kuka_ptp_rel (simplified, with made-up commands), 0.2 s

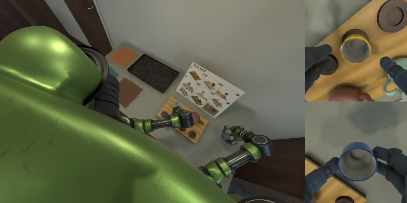R joints 24 -1 108 38 -92 114, 466 -323 116, 1 0 -100, -67 -74 0, 43, tips 0 -29 145, 12 31 147, -12 31 146. L joints -46 -7 113 -41 -104 -97, 359 34 107, 0 -1 -100, 67 74 -1, 67, tips 0 43 145, 12 -42 146, -12 -42 146. Torso joints 689. Base. Head 37 65. Camera 80 36 892, 33 25 -91, 61 -80 0

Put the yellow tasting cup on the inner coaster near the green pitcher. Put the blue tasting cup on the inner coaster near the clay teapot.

R: PTP_REL {A1 -0.55, A2 -1.13, A3 1.25, A4 0.00, A5 -0.11, A6 0.15}
R: GRIP(28.4)
L: PTP_REL {A1 -0.04, A2 -0.48, A3 0.44, A4 0.00, A5 0.01, A6 0.06}
L: GRIP(68.9)
L: SET_index({index_x 0.0, index_y -1.0, index_z 0.0})
